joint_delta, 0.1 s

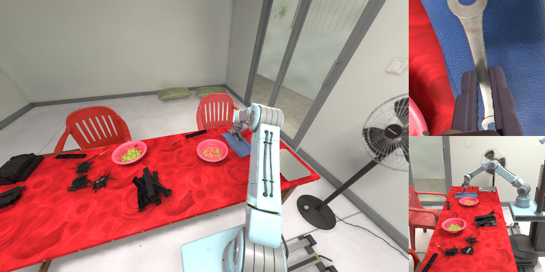R joints 29 53 12 74 -17 43 -36, 700 -246 67, 31 -1 -95, 9 -100 4, 12. Torso joints 441. Base. Camera 22 161 678, 74 -21 -63, -27 -96 0

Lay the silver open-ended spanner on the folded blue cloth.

R510525503496503478492488 B500500500
